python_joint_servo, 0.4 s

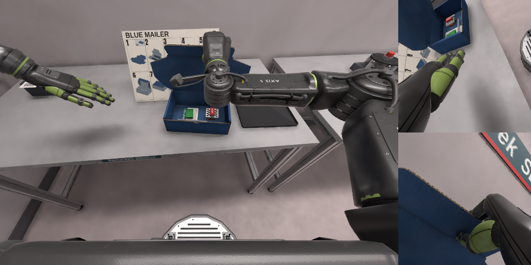R joints 93 25 -94 110 -5 -86 93, 606 -31 1092, 86 -2 -51, 51 0 86, 0, tips 15 37 124, 21 49 125, 5 49 124, -12 49 122, -28 52 109. L joints 119 73 -111 87 123 -81 -58, 442 393 983, -4 13 -99, -32 94 13, 29, tips 55 -104 74, 27 -143 97, 4 -153 102, -17 -145 98, -40 -122 85. Torso joints 347. Base. Head 0 52. Camera 98 2 1308, 61 0 -79, 0 -100 0
right.servo_j([1.625, 0.433, -1.638, 1.913, -0.085, -1.498, 1.630])
right.gripper.move(0.000)
right.move_thumb(0.015, 0.037, 0.124)
right.move_index(0.021, 0.049, 0.125)
right.move_middle(0.005, 0.049, 0.124)
right.move_ring(-0.012, 0.049, 0.122)
right.move_little(-0.028, 0.052, 0.109)
left.servo_j([2.077, 1.267, -1.938, 1.515, 2.142, -1.422, -1.018])
left.gripper.move(0.029)
left.move_thumb(0.055, -0.104, 0.074)
left.move_index(0.027, -0.143, 0.097)
left.move_middle(0.004, -0.153, 0.102)
left.move_ring(-0.017, -0.145, 0.098)
left.move_little(-0.040, -0.122, 0.085)
torso.move(0.347)
base.move(0.000, 0.000, 0.000)
head.move(-0.001, 0.908)

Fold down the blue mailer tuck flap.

right.servo_j([1.611, 0.432, -1.653, 1.915, -0.141, -1.508, 1.653])
right.move_thumb(0.019, 0.065, 0.111)
right.move_index(0.019, 0.034, 0.118)
right.move_middle(0.005, 0.044, 0.122)
right.move_ring(-0.011, 0.046, 0.120)
right.move_little(-0.027, 0.049, 0.109)
left.move_middle(0.003, -0.152, 0.103)
